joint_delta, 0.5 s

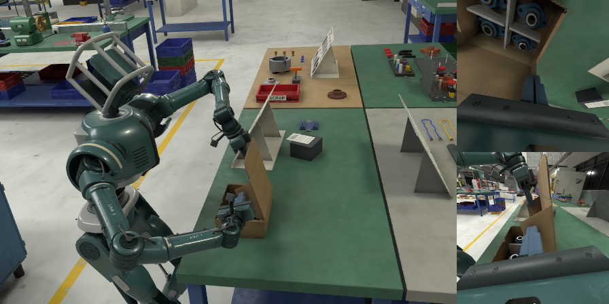R joints 61 49 -79 90 -10 51 59, 474 -66 175, -1 100 0, 96 1 27, 0. L joints 107 43 -102 119 -103 79 88, 464 152 192, 40 3 -91, -17 98 -4, 2. Torso joints 370. Base. Camera 765 -1264 986, -23 86 -46, 97 22 -8

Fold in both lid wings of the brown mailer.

R493502504507495498479501 L500508496525471498524498 B500500500
